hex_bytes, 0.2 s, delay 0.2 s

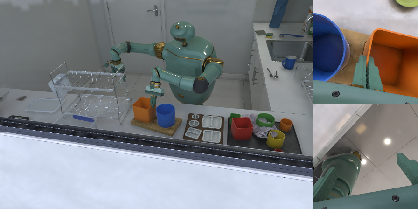R -347 863 1620, 0 100 0, -71 0 70, 110. L -89 863 1219, -21 89 -41, -89 0 46, 2. Base. Camera 994, -4 57 82, 100 7 0

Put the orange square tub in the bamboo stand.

8008008008008008000007EE802828800800800FEE800800800
